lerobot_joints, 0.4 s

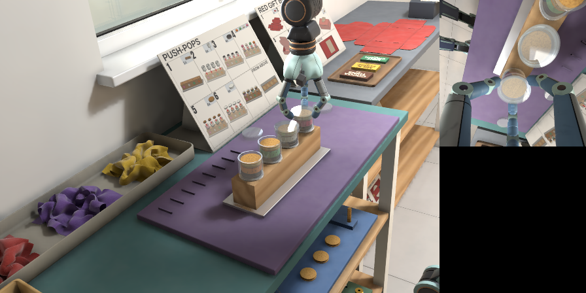R joints -4 20 120 -1 33 10, 401 30 140, 0 0 -100, 100 -9 0, 51, tips 0 -31 145, 30 18 146, -30 17 146. Torso joints 280. Base. Camera -99 985 651, 55 -68 -48, -81 -58 -10
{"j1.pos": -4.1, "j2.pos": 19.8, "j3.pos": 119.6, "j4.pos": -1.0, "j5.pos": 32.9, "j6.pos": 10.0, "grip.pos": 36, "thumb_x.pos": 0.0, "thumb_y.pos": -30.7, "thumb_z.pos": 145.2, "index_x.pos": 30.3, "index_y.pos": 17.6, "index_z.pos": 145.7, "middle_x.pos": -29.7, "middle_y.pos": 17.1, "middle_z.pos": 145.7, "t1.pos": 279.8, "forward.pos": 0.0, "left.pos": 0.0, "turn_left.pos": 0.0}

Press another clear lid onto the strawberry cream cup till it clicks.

{"j1.pos": -4.1, "j2.pos": 19.6, "j3.pos": 119.5, "j4.pos": -0.9, "j5.pos": 33.3, "j6.pos": 9.9, "grip.pos": 25, "thumb_x.pos": 0.0, "thumb_y.pos": -6.9, "thumb_z.pos": 134.7, "index_x.pos": -1.9, "index_y.pos": -1.6, "index_z.pos": 128.6, "middle_x.pos": 2.5, "middle_y.pos": -1.5, "middle_z.pos": 128.6, "t1.pos": 280.0, "forward.pos": -0.1, "left.pos": 0.0, "turn_left.pos": 0.0}
